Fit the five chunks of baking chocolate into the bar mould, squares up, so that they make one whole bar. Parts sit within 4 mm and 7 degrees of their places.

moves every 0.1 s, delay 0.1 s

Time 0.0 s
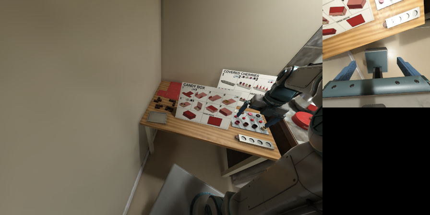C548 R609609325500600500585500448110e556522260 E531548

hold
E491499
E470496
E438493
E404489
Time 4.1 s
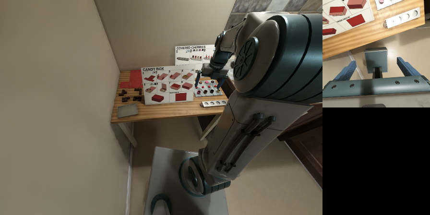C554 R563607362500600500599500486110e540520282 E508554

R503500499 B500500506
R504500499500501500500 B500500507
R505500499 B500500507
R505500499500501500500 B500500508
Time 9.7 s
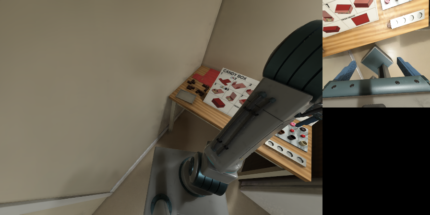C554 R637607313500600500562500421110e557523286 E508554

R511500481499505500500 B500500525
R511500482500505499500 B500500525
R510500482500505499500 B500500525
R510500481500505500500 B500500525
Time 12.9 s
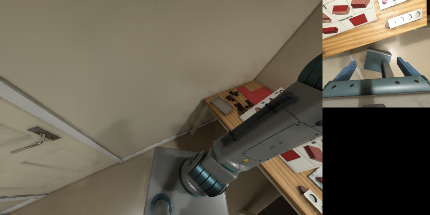C554 R658607260500600500518500402110e575527282 E508554

R501500492500502500500 B500500509
R500500493500502500500 B500500508
R501500493500502500500e503502503 B500500507
R500500493 B500500506
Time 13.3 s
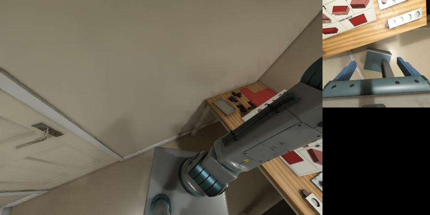C554 R658607257500600500516500401110e576527281 E508554

R500500494500501500500 B500500505
R500500494500501500500 B500500505
R501500495500502500500 B500500504
R501500497 B500500503
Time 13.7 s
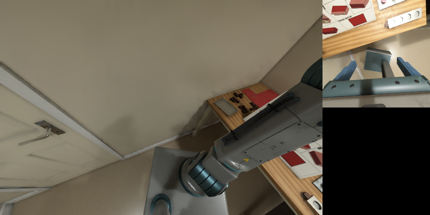C554 R658607254500600500514500401110e578528282 E508554

R500500497 B500500502
R500500497
R500500496500501500500
R500500495
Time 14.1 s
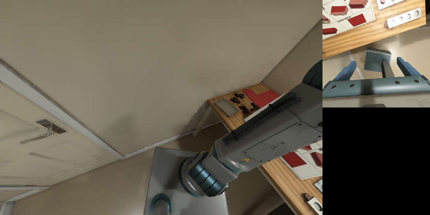C554 R658607252500600500512500401110e578528282 E508554

R499500494 B502500500
R499500494 B505500500
R499500494 B507500500
R499500492 B509500499
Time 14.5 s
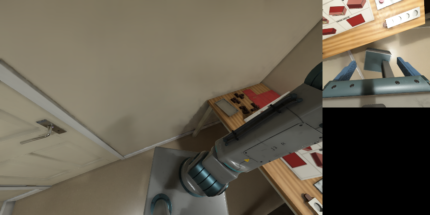C554 R658607250500600500512500401110e579528281 E508554

R499499489 B510500499
R498499488 B512500499
R498500487 B513500500
R498500486 B515500500
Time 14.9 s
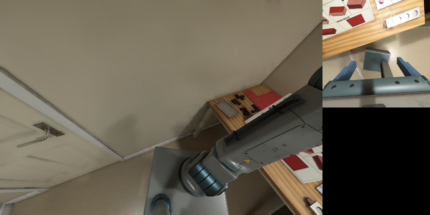C554 R658606246500600500512500401110e579528279 E508554

R498500485 B515500500
R498500484 B516500500
R497500484 B517500500
R498500483 B517500500
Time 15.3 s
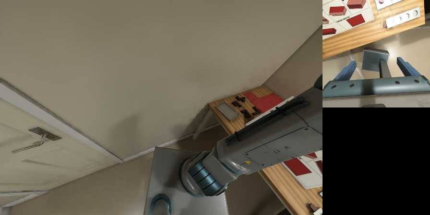C554 R657607240500600500512500401110e580528277 E508554

R498500484 B516500500
R498500484 B516500500
R497500485 B516500500
R498500486 B515500500
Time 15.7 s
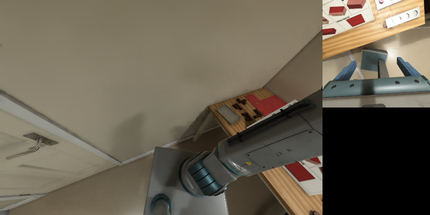C554 R656607232500600500511500401110e582528275 E508554

R498500487 B513500500
R498500487 B511500500
R498500490 B510500500
R499500492 B509500500
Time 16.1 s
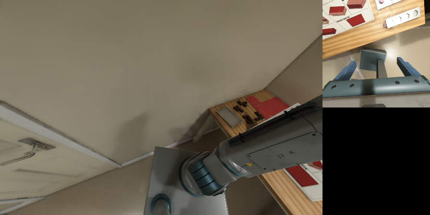C554 R655607227500600500512500401110e583528273 E508554

R500500494 B507500500
R500500495 B505500500
hold
hold
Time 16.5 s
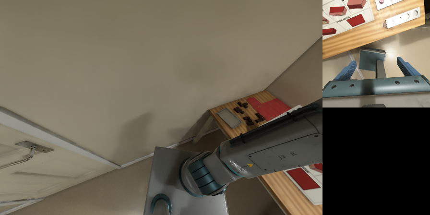C554 R655607224500600500512500401110e584529272 E508554

R499500501 B500500499
B500500498
R500499502 B501500497
B501500496
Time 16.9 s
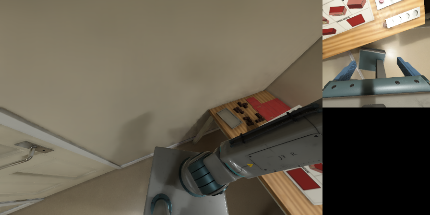C554 R655607224500600500512500401110e583529272 E508554

B501500495
R500500501500499500500 B501500493
R500500502 B501500492
R501500504500499500500 B501500492
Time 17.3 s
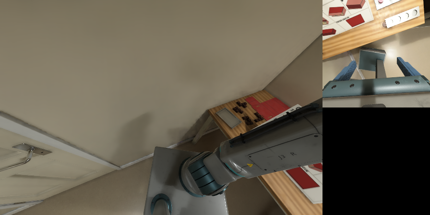C554 R655606225500600500512500401110e583529272 E508554

R501500504500499500500 B501500492
R501500505500498500500 B502500491
R500500505 B502500489
R500500506500498500500 B502500488
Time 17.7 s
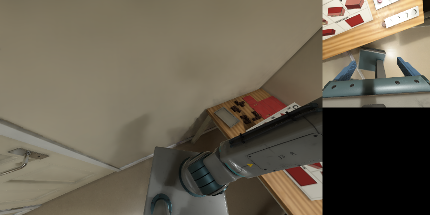C554 R655607227500600500514500401110e583528273 E508554

R501500506500498500500 B502500488
R501500506500498500500 B502500487
R501500507500498500500 B502500486
R501500508500497500500 B502500485
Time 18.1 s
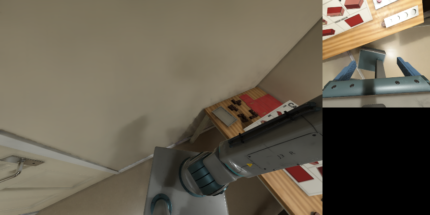C554 R655607229500600500517500401110e582528273 E508554

R501500509500497500500 B503500485
R501500509500497500500 B503500484
R500500509500497500500 B503500483
R500500509500497500500 B503500482
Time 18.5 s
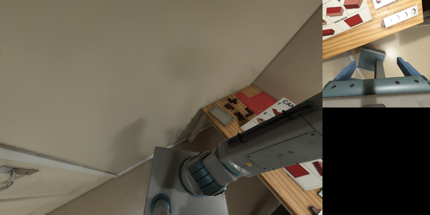C554 R656607233500600500521500402110e581528274 E508554

R501500510500497500500 B503500481
R501500512500497500500 B503500481
R500500512500497500500e497499506 B503500480
R500500512500496500500 B504500480
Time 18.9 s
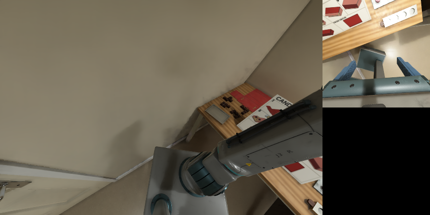C554 R656607237500600500526500403110e579527275 E508554

R500500513500496500500 B504500479
R500500512500496500500 B504500478
R500499512500496500500 B504500477
R500499513500496500500 B504500477
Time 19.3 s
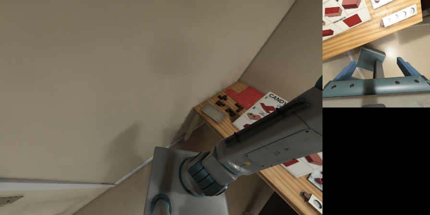C554 R656607243500600500531500405110e578527277 E508554

R499500515500496500500 B504500477
R498500515500495500500 B504500477
R498500514500495500500 B504500476
R499500514500495500500 B504500475
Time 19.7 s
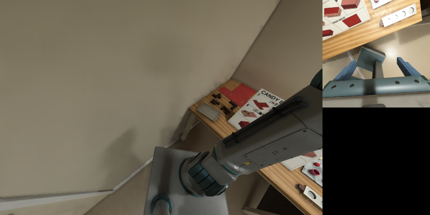C554 R656607248500600499537500407110e576526277 E508554

R498500515500496500500 B504500475
R498500515500496500500 B504500475
R497500516500495500500 B504500475
R498500515500495500500 B504500474
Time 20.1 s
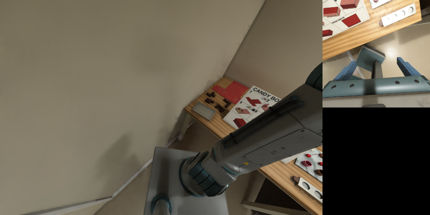C554 R655607255500600499543499410110e573525278 E508554

R497500516500495500500 B505500474
R497500516500495500500 B505500474
R496500516500495500500 B505500474
R496500516500495500500 B504500473
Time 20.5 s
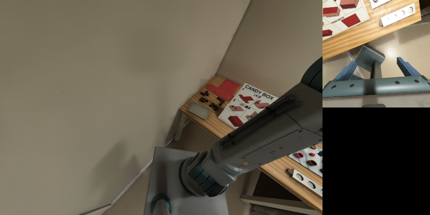C554 R654607261500600499549499413110e571524278 E508554

R495500515501495500500 B504500473
R495500516501495500500 B504500474
R495500516500495500500 B505500474
R495500517500495500500 B505500474
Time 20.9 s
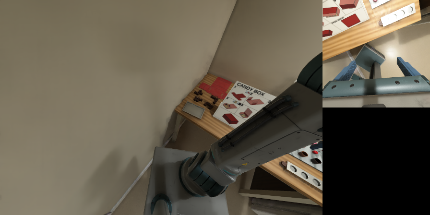C554 R652607267500600500555500417110e568523278 E508554

R494499516500495500500 B505500473
R494499515500494500500 B504500474
R494500515500494500500 B504500474
R494500516500495500500 B504500475
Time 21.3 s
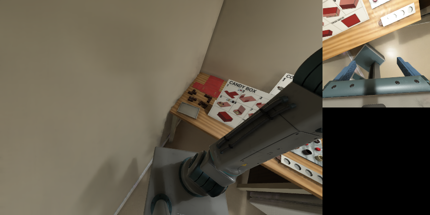C554 R649607274500600500562500421110e565523278 E508554

R494500516500495500500 B504500474
R493500515500495500500 B504500475
R493500514500495500500 B505500475
R492500515500495501500 B505500476
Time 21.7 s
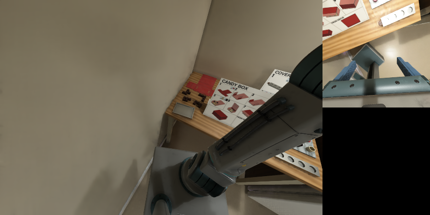C554 R647607280500600500568499426110e563522277 E508554

R492500515500495501500 B504500475
R493500513500496500500 B504500476
R493500512500496500500 B504500477
R492500514500495500500 B504500478
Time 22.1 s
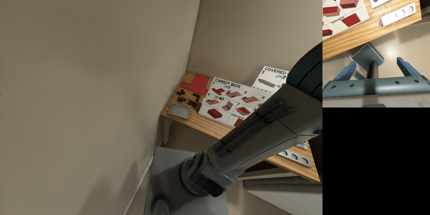C554 R643607287500600499573500431110e560521277 E508554

R492500514500495500500 B504500478
R492500512500496500500 B504500478
R492500512500496500500 B503500478
R492500511500496500500 B503500479
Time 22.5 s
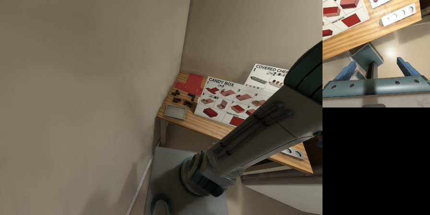C554 R640607292500600499577499436110e558521276 E508554

R492499511501495500500 B503500480
R492500511500496500500 B504500481
R492500511500496500500 B503500481
R493500510500496500500 B503500482
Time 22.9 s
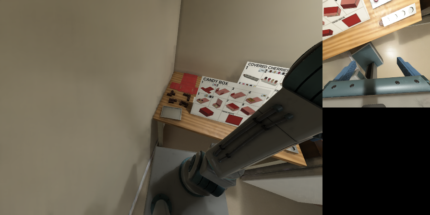C554 R637607296500600499581500441110e557520275 E508554

R493500509500496500500 B503500483
R493500509500496500500 B503500484
R493500510500497500500 B503500484
R493500508500497500500 B503500485
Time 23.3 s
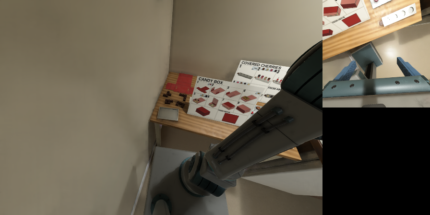C554 R634607300500600499584499446110e555520274 E508554

R493500508500497500500 B502500486
R493500508500497500500 B502500487
R493500507500497500500 B502500488
R494500506500497500500 B502500489
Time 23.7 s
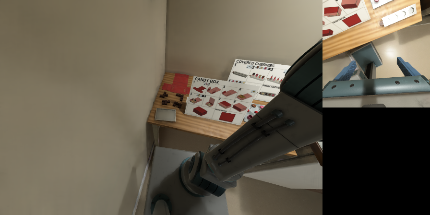C554 R631607304501600499586499449110e554519273 E508554

R495500506 B502500489
R495499505500498501500 B502500490
R495500505500498501500 B501500491
R496500505500498500500 B501500493
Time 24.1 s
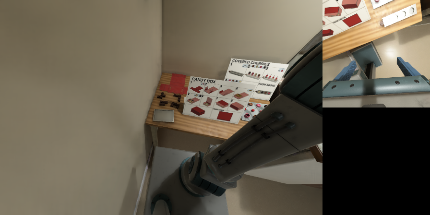C554 R629607306500600499588500452110e553519272 E508554

R496500504500498500500 B501500493
R496500505500498500500 B501500494
R497500504 B501500495
R497500503501499500500 B501500496
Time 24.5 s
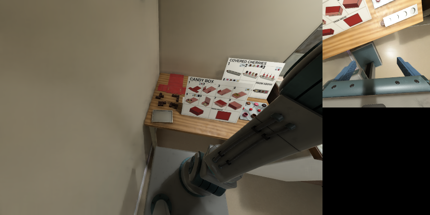C554 R627607308500600499589500455110e553519272 E508554

R498500502
R498500502500499500500 B500500498
R497499503
R494500504500498500500 B502500500
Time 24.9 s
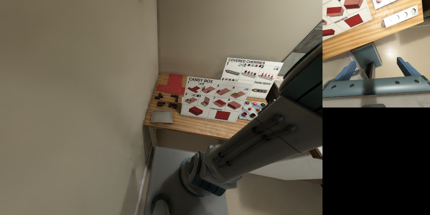C554 R626607310500600500590500456110e552519271 E508554

R494500501500498500500 B505500500
R496500495 B508500501
R498500490 B511500501
R499500487 B512500501
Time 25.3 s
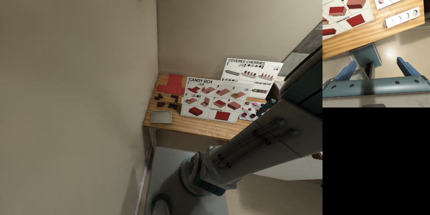C554 R624607309500600500591500458110e551519270 E508554

R499500489 B512500500
R499500490 B510500500
R499500493 B508500500
hold
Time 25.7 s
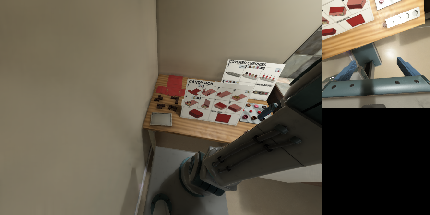C554 R623607305500600500591500458110e550518266 E508554

R500500499
hold
hold
hold
